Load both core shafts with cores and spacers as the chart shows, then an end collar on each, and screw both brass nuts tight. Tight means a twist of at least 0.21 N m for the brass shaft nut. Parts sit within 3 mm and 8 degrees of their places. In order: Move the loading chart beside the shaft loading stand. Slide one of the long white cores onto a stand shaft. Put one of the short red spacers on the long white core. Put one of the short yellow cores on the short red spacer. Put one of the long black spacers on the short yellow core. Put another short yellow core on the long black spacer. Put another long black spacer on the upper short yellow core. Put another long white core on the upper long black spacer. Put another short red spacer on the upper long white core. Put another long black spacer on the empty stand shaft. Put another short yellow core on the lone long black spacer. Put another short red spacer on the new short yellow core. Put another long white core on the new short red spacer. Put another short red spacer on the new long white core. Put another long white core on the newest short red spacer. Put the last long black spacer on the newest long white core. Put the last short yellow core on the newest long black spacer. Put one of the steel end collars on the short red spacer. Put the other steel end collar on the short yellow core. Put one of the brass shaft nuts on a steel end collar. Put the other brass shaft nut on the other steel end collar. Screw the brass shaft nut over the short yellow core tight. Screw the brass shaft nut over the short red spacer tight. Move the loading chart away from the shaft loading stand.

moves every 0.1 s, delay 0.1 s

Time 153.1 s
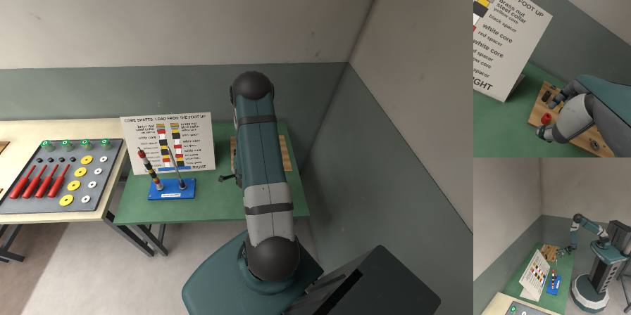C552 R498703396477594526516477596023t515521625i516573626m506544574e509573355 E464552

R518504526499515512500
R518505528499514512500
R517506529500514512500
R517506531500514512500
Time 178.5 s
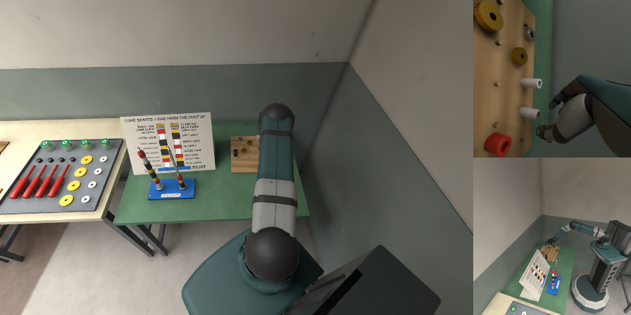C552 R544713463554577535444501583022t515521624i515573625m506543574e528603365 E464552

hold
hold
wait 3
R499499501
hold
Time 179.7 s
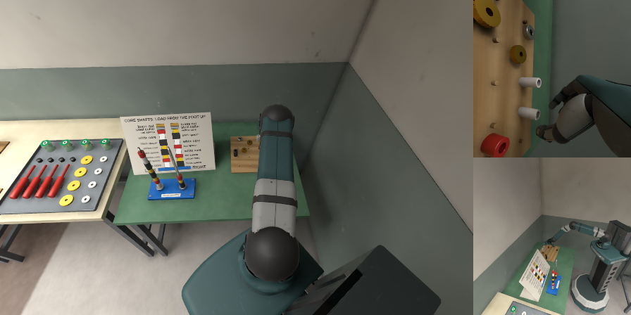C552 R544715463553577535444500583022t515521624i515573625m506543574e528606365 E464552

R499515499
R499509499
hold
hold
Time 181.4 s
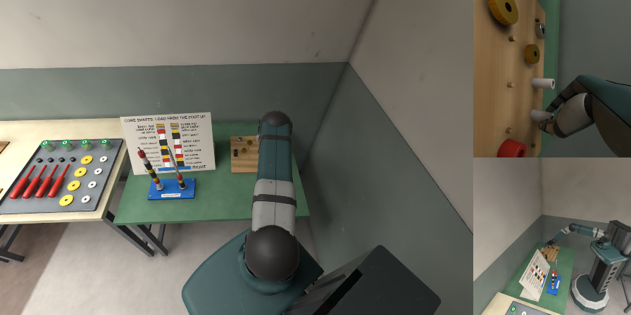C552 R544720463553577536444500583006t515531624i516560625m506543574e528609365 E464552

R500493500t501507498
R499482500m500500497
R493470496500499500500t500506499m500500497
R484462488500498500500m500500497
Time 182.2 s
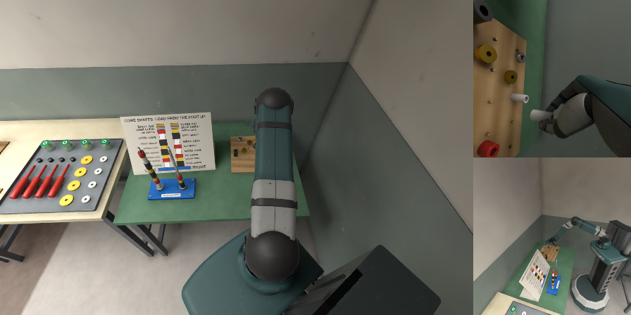C552 R530697453551576540438500579005t515532624i516560625m506544567e521583360 E464552

R461472471499493500500
R460473470499493500500
R459473470499493500500
R459474470500493500500
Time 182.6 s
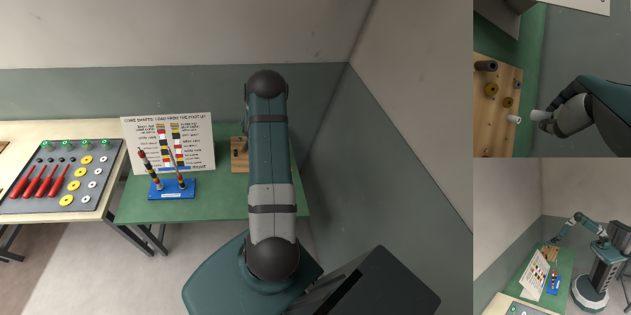C552 R514685440547576545431500572005t515532624i516560625m506544566e514568352 E464552

R459474470500492500500
R459474470499492500500
R459473470499492500500
R459474470499491500500
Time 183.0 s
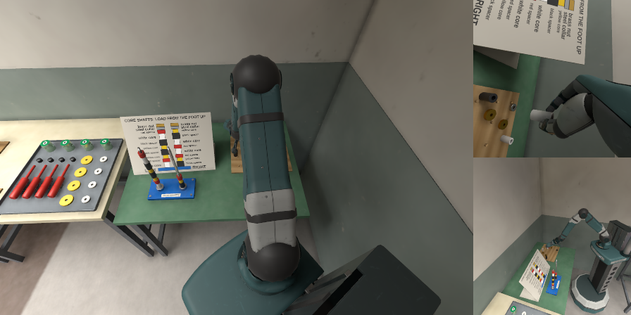C552 R497674428541576550423500564005t515532624i516560625m506544566e507556341 E464552

R459474470500491500500
R459473469500491500500
R459473469499491500500
R459472469499490500500t502506498m500501499
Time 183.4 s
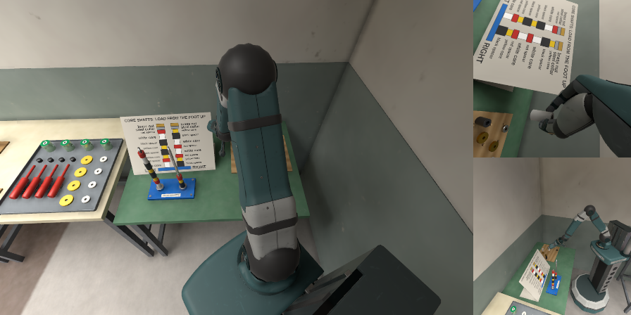C552 R481663415534576555415500553005t515532624i516560625m506544566e503546328 E464552

R459472470500490500500
R459472470500490501500
R458472470499490501500
R457473470499489500500
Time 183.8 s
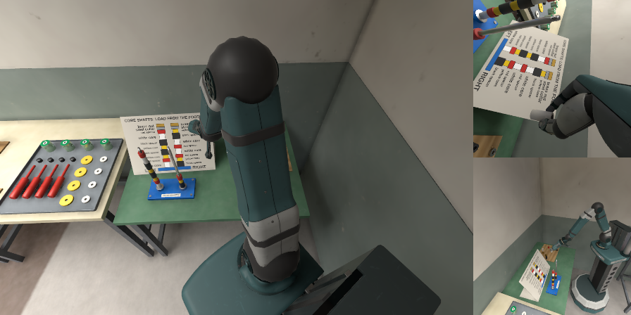C552 R464651403526576559408500540006t516532624i516561625m506545565e502539315 E464552

R457474469500489500500
R458475469500489500500
R458477469499489500500
R458481469499489500500
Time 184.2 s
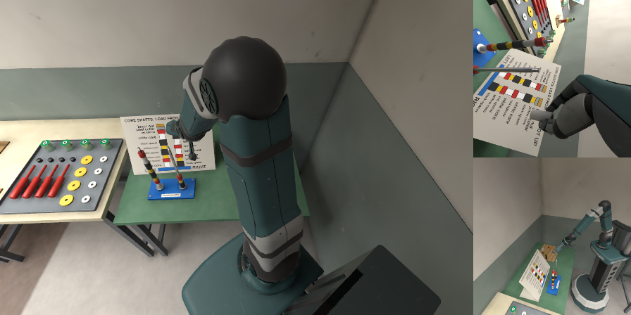C552 R447641390516576562403500525006t516532624i516561625m506545565e502535303 E464552

R462490472500490500500
R470500478500492500500
R481504486500495501500
R491503493
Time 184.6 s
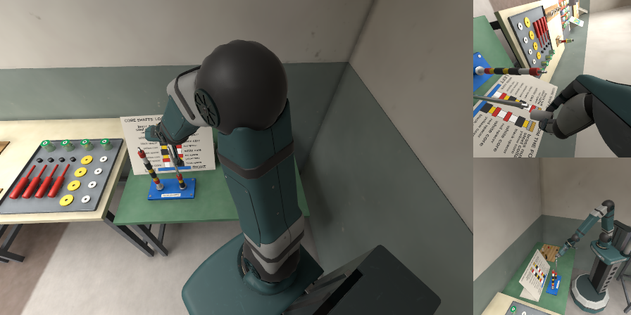C552 R436639382509576564401500514006t516532624i516561625m506545565e501534300 E464552

hold
hold
hold
hold
hold
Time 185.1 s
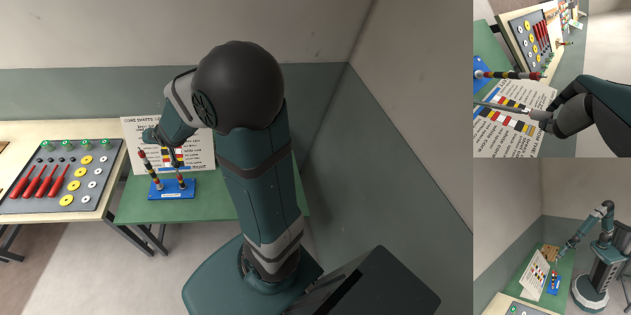C552 R435639381508576564401500513006t516532624i516561625m506545565e501534300 E464552

R499502499t500506499
R499504499
R500505500
R500505500
R500505500
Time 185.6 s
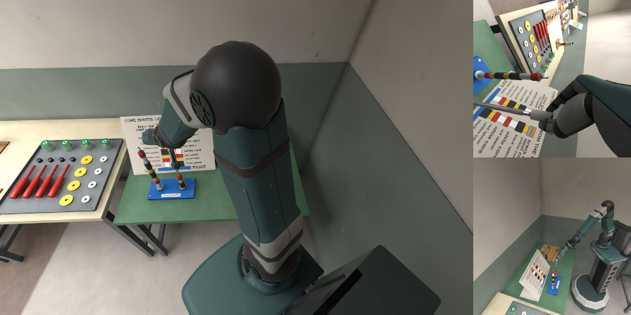C552 R434641381508576564401500513006t516532624i516561625m506545565e500535301 E464552

R500504500
R500504500
R500504500
R500503500
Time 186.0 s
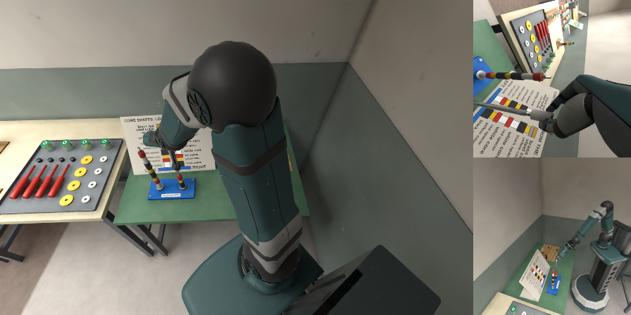C552 R434643381508576564401500513006t516532624i516561625m506545565e499535302 E464552

hold
hold
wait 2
R500509500
R500519500
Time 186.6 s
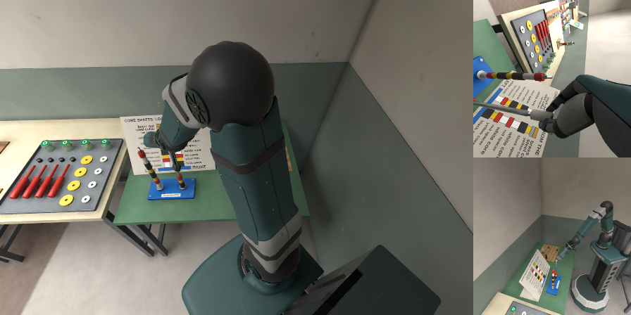C552 R434644381508576564401500513006t516532624i516561625m506545565e498536303 E464552

R500531500
R500540499
R500545500
R499546500
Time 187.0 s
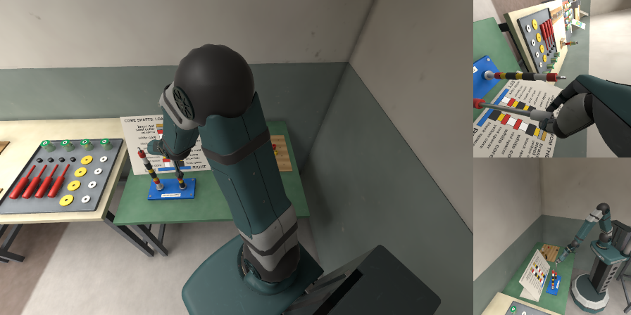C552 R434658381508577564401500513006t516532624i516561625m506545565e489542313 E464552

R499546500
R499546500
R500545500
R500542500
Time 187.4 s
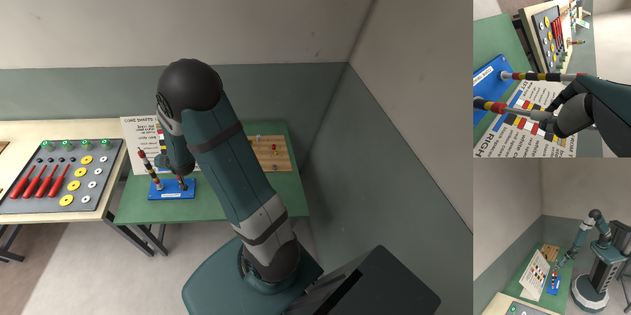C552 R434677381508577564401500513006t516532624i516560625m506545565e478554325 E464552

R500534500
R500525499
R499513499
hold
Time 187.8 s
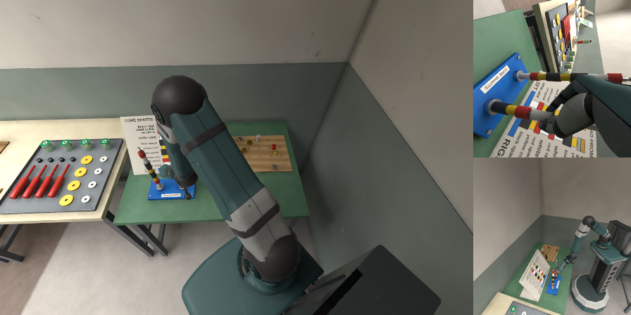C552 R434691381508576564401500513006t516532624i516560625m506545565e473562331 E464552

R500500500
hold
Rt500505499i500496499
R500500499t500502500i500499500
Rt500499500i500501500
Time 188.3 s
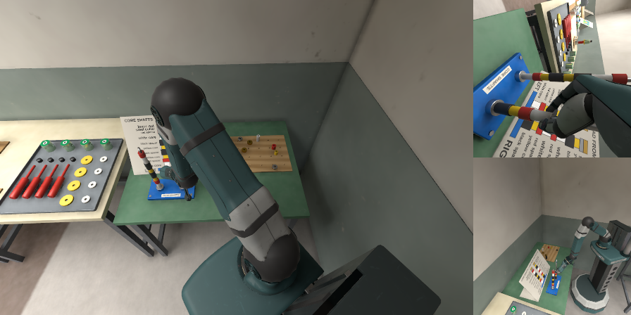C552 R434691381508576564401500513006t516532625i516560625m506545565e473563331 E464552

R500500498t500497500i500503500
R500501497500499499500t500495500i500505500
R500500489500498499500t500488500i500513500m500499503
R501500480499498500500t500491500i500511500m500499504
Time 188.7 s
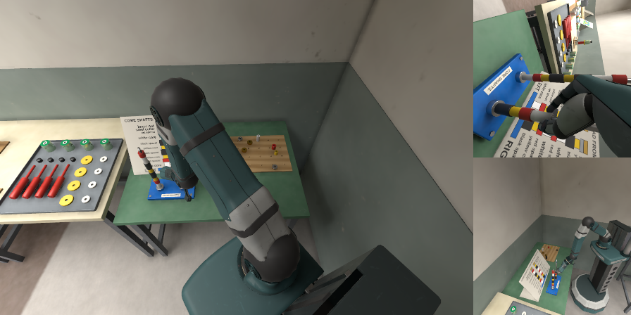C552 R434691379508576564401500512012t515527625i516565626m506545566e473562330 E464552

R512501475498501502500m500500503
R525503475496505504500m500500506
R536504482495510505500i499500500
R541505491494514506500
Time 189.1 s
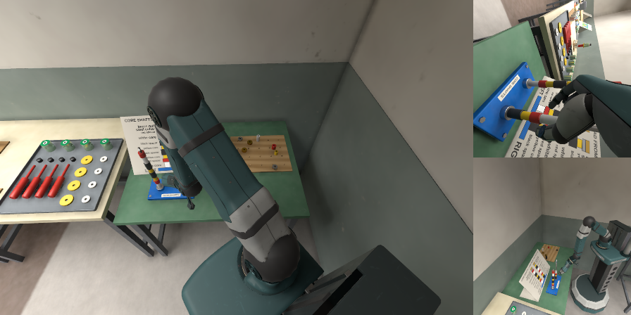C552 R441692370507579561401497516024t515520625i516574626m506544572e474561329 E464552

R541505498494516507500
R539505503494517507500
R536505506494517507500
R534505507494517507500
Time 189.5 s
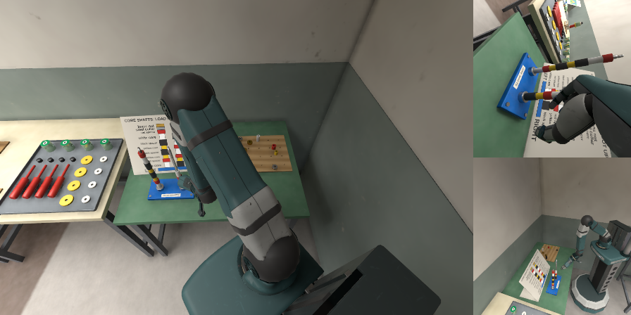C552 R458694368511585551408489538024t515520625i515574626m506544574e480562335 E464552

R533504509495516507500
R532503511495516506500
R531504512495517507500
R530504512496517507500
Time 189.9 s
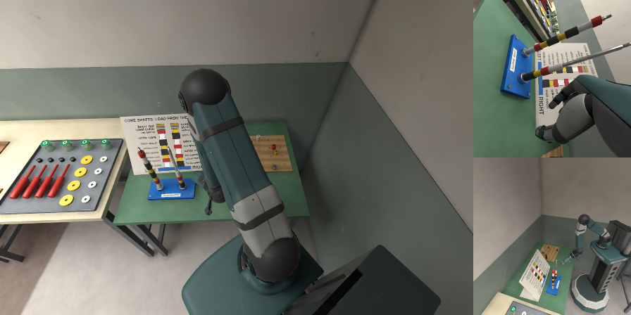C552 R471696372513590540422485560024t515520625i515574626m506544574e487563341 E464552

R529504513497517508500
R528503514497517508500
R528503514497516508500
R528504514496516508500
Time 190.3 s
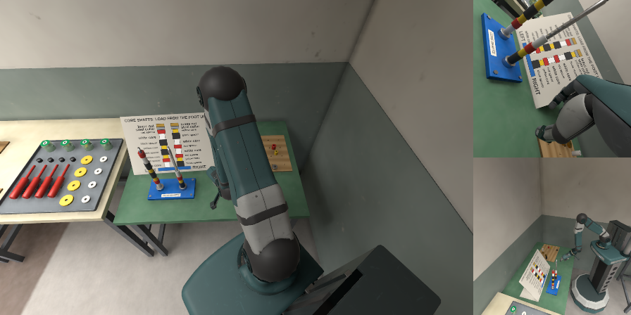C552 R482698377511594532441480578024t515520625i515574626m506544574e495565346 E464552

R527504515497516508500
R527503516497516508500
R527503517497516508500
R527503517498516509500
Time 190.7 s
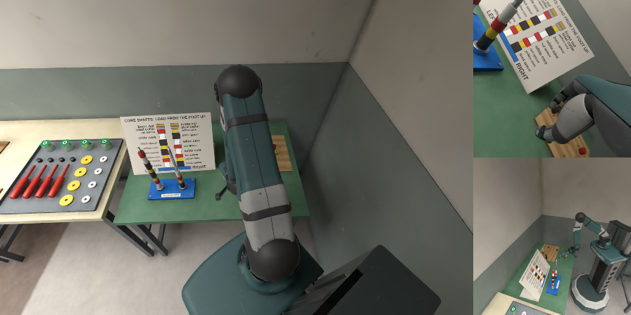C552 R493699383506597525464479591024t515520625i515574626m506544574e504566349 E464552

R526504518498516509500
R526504518498516509500
R527504519499516509500
R527504519499516510500
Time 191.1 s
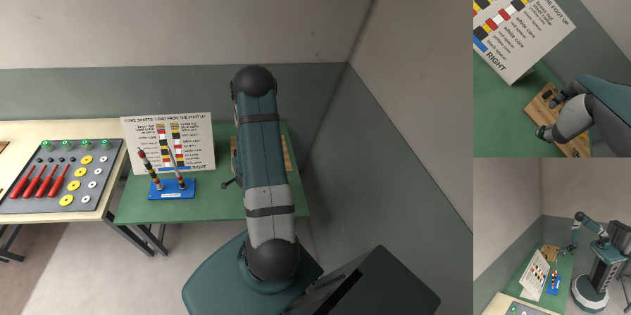C552 R503701390499598521489479597024t515520625i515574626m506544574e512568351 E464552

R527504520499516510500
R527504522499516510500
R528504522500516510500
R528505523500516510500
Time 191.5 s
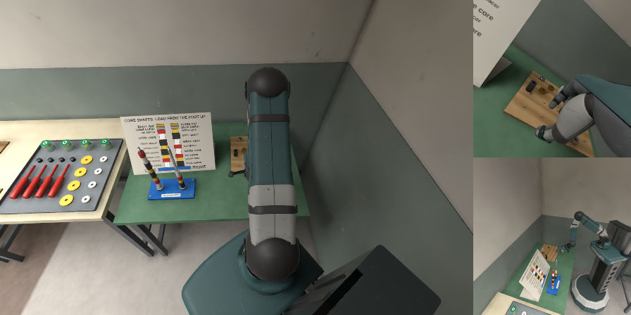C552 R513703399489597521515481597024t515520625i515574626m506544574e519570353 E464552

R528505525500515510500
R527505526500515510500
R528505528501515510500
R529505529501515510500
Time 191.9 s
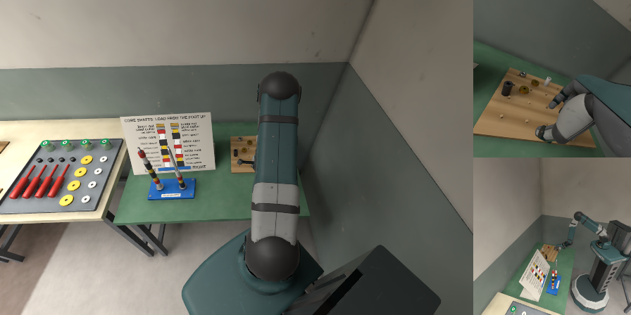C552 R523705410479595525539485591024t515520625i515574626m506544574e526574355 E464552

R529506531501515511500
R530506533501515511500
R532508535501515511500
R533509538502515511500
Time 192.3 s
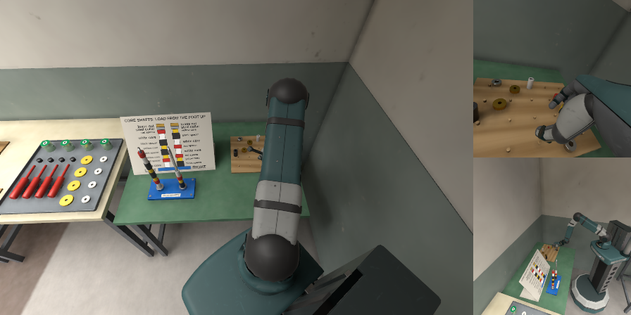C552 R535708424470590531560492580024t515520625i515574626m506544574e532581358 E464552

R534509539502514510500
R532509537502512508500
R528508527501508504500
R522506517501504501500
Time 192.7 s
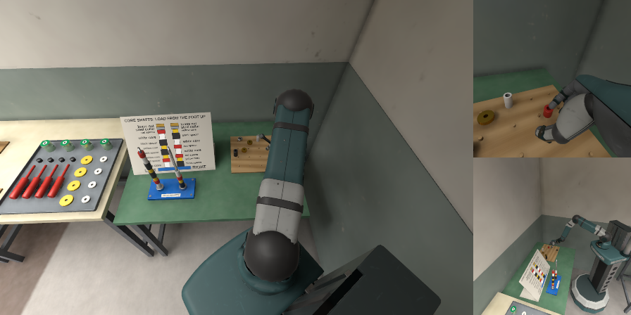C552 R547712441465585539575500567024t515520625i515574626m506544574e537591360 E464552

R513503508501502500500
hold
R502500500
hold
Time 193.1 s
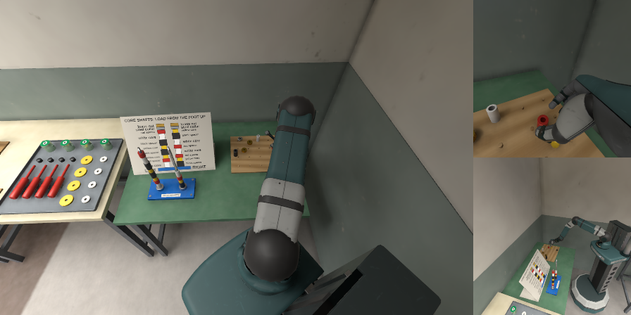C552 R551713444466585540576500565024t515520625i515574626m506544574e539593361 E464552

hold
hold
R500503506
R500507511
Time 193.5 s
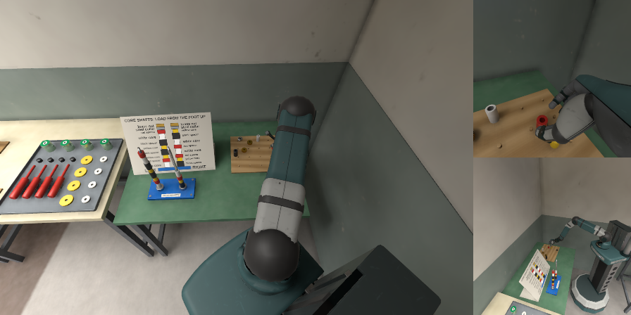C552 R552713444466585540576500565024t515520625i515574626m506544574e539594361 E464552

R500514509
R500519504
R501520501
R501516500
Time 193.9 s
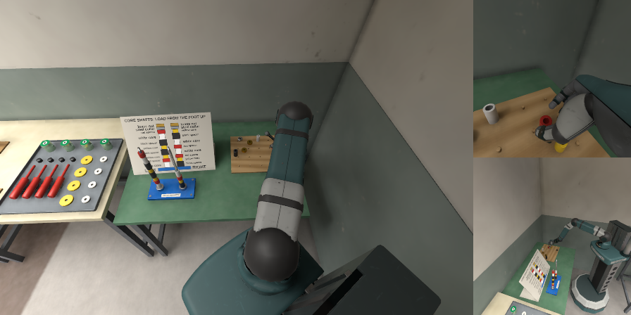C552 R552719447465585540576500565024t515520625i515574626m506544574e539601362 E464552

R501509500
hold
hold
hold
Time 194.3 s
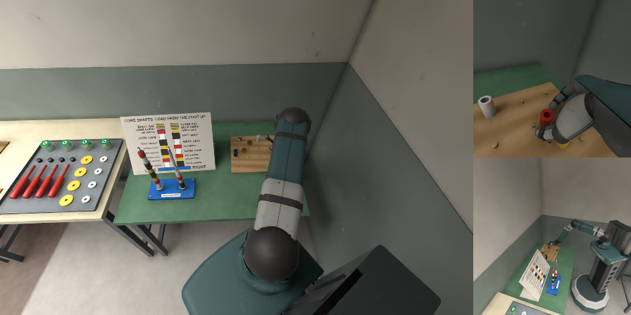C552 R552723447466585540576500565024t515520625i515574626m506544574e539604363 E464552

hold
Rt500506500i500494500
hold
Rt500506500i500494500
Rt500505500i500494500
Rt500505500i500494500
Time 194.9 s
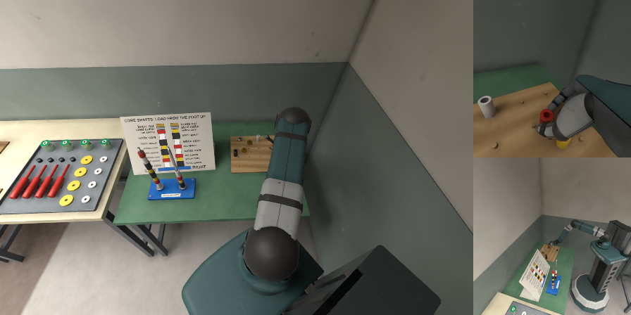C552 R552723447466585540576500565014t515526625i515567626m506544574e539603363 E464552

Rt500505500i501493500
Rt500505500i501493500
Rt500503499i501496499
Rt500506498i501493498m500500497
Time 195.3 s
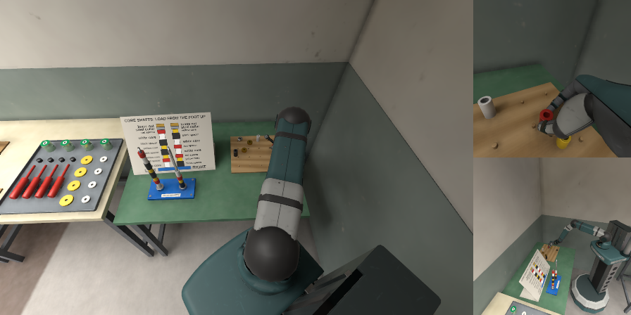C552 R552723447466585540576500565010t515529625i516563626m506544574e539603363 E464552

hold
R499498500t501510498i501492498m500500497
R499488500m500500497
R497476499500499500500
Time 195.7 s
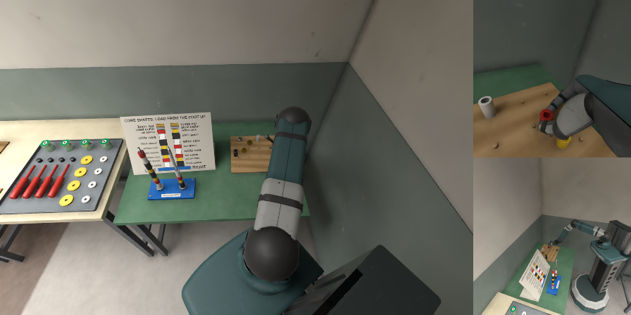C552 R552721447466585540576500565009t516530625i516563626m506544570e539602362 E464552

R488466493500498500500t500508498i501491498m500500497
R478461488500497500500
R469462483499495500500m500500497
R463465480499494500500
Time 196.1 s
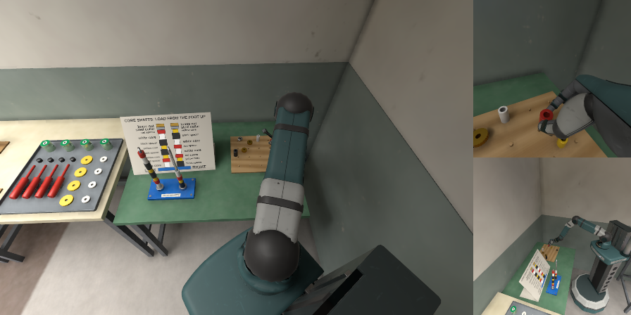C552 R544706443464585539573500568009t515529625i516562626m506544567e535586359 E464552

R458468479500493500500
R457471478500493500500
R455472477500493500500
R455473477499492501500
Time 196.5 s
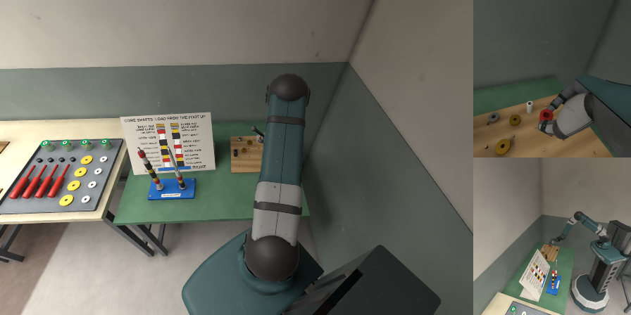C552 R527693433461585536566499575009t515529625i516562626m507544566e527571353 E464552

R454474477499492500500
R454474477500491500500
R454473477500491500500
R455473477499491501500
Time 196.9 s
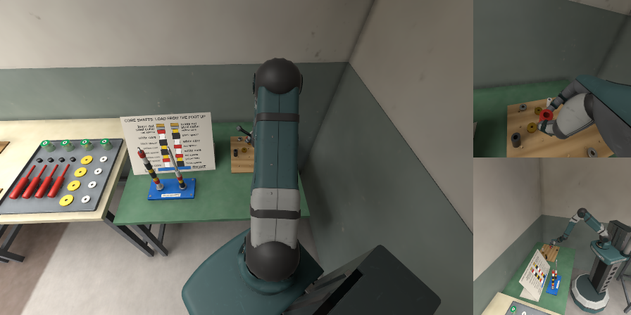C552 R510682423457585531557499582009t515529625i516562626m507544566e518559345 E464552

R455473478499491501500
R454473478500491500500
R454472477500490500500
R454473476500490500500
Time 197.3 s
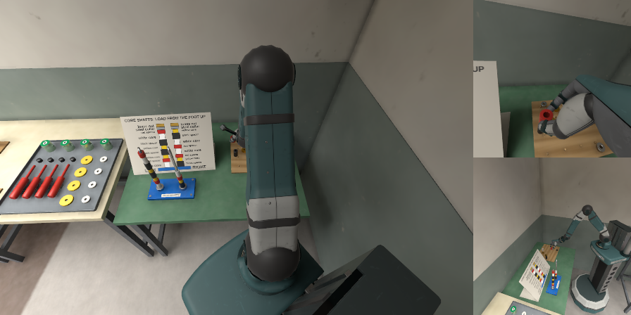C552 R492670413453585525546499589009t515529625i516562626m507544566e511549334 E464552

R454473476499490500500
R453473477499489501500
R453472477500489501500
R454472477500489500500
